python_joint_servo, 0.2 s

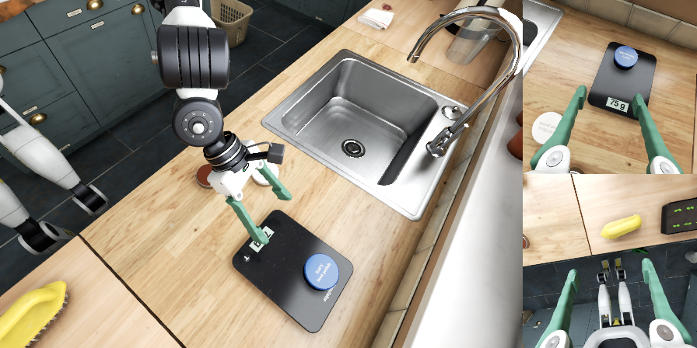R joints 167 3 -124 101 -50 43 -172, 511 -51 1164, 0 0 -100, 0 -100 0, 124. L joints 112 34 -82 77 -68 -33 134, 803 319 1006, 58 10 -81, 18 -98 0, 92. Torso joints 455. Camera 896 118 1500, -29 45 -84, 78 62 6
right.servo_j([2.918, 0.056, -2.169, 1.754, -0.879, 0.759, -3.010])
right.gripper.move(0.124)
left.servo_j([1.956, 0.600, -1.439, 1.342, -1.189, -0.573, 2.338])
left.gripper.move(0.092)
torso.move(0.455)

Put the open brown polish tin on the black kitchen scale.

right.servo_j([2.917, 0.057, -2.170, 1.755, -0.879, 0.758, -3.010])
left.servo_j([1.964, 0.685, -1.447, 1.556, -1.297, -0.574, 2.504])
left.gripper.move(0.095)
